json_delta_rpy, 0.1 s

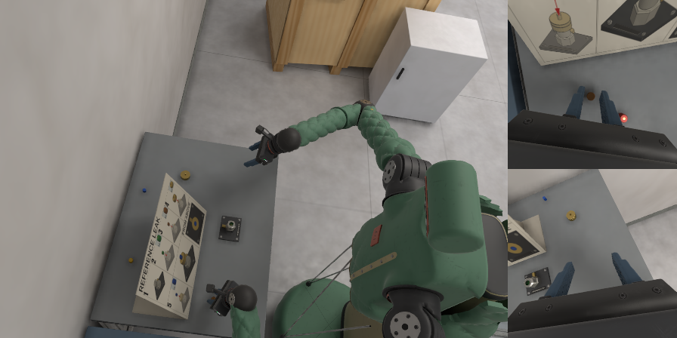R 585 -374 1036, 58 -4 -81, -8 -100 0, 70. L 608 148 893, 44 -16 -88, -35 -94 0, 28. Camera 603 524 2388, -3 -53 -85, -98 -16 13

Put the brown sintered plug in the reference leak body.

{"left": {"position": {"x": 0.1, "y": 0.0, "z": -2.1}, "rotation": {"roll": 0.1, "pitch": 0.1, "yaw": 0.2}}}
